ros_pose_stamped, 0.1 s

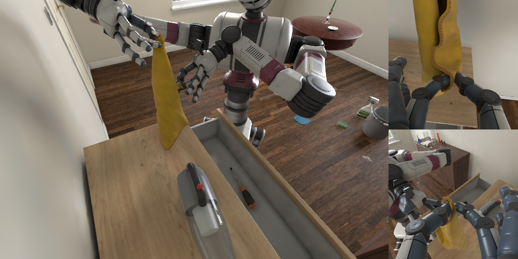R 494 -216 610, -7 88 -47, 100 8 0, 0, tips 0 -7 145, 23 78 145, 0 7 149, -23 77 145. L 411 -185 434, 66 -59 -46, -67 -75 0, 0, tips 0 9 146, 23 -78 145, 0 -6 148, -23 -83 144. Camera 962 45 826, -65 -21 -73, -31 95 0
right_pose: {position: {x: 0.4944, y: -0.2164, z: 0.6103}, orientation: {x: -0.581, y: -0.630, z: -0.349, w: 0.379}}
right_gripper: {position: 0.0000}
right_thumb: {thumb_x: 0.0000, thumb_y: -0.0073, thumb_z: 0.1450}
right_index: {index_x: 0.0230, index_y: 0.0779, index_z: 0.1453}
right_middle: {middle_x: 0.0000, middle_y: 0.0073, middle_z: 0.1491}
right_ring: {ring_x: -0.0230, ring_y: 0.0772, ring_z: 0.1450}
left_pose: {position: {x: 0.4107, y: -0.1851, z: 0.4339}, orientation: {x: 0.798, y: -0.305, z: 0.486, w: 0.184}}
left_gripper: {position: 0.0000}
left_thumb: {thumb_x: 0.0000, thumb_y: 0.0085, thumb_z: 0.1461}
left_index: {index_x: 0.0230, index_y: -0.0781, index_z: 0.1449}
left_middle: {middle_x: 0.0000, middle_y: -0.0056, middle_z: 0.1476}
left_ring: {ring_x: -0.0230, ring_y: -0.0830, ring_z: 0.1437}

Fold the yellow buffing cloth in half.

right_pose: {position: {x: 0.4960, y: -0.2177, z: 0.6036}, orientation: {x: -0.617, y: -0.595, z: -0.370, w: 0.358}}
right_thumb: {thumb_x: 0.0000, thumb_y: 0.0214, thumb_z: 0.1267}
right_index: {index_x: 0.0230, index_y: 0.0786, index_z: 0.1449}
right_middle: {middle_x: 0.0000, middle_y: -0.0381, middle_z: 0.1141}
right_ring: {ring_x: -0.0230, ring_y: 0.0780, ring_z: 0.1451}
left_pose: {position: {x: 0.4067, y: -0.1731, z: 0.4680}, orientation: {x: 0.845, y: -0.324, z: 0.398, w: 0.149}}
left_thumb: {thumb_x: 0.0000, thumb_y: -0.0217, thumb_z: 0.1274}
left_index: {index_x: 0.0230, index_y: -0.0777, index_z: 0.1450}
left_middle: {middle_x: 0.0000, middle_y: 0.0366, middle_z: 0.1155}
left_ring: {ring_x: -0.0230, ring_y: -0.0882, ring_z: 0.1398}
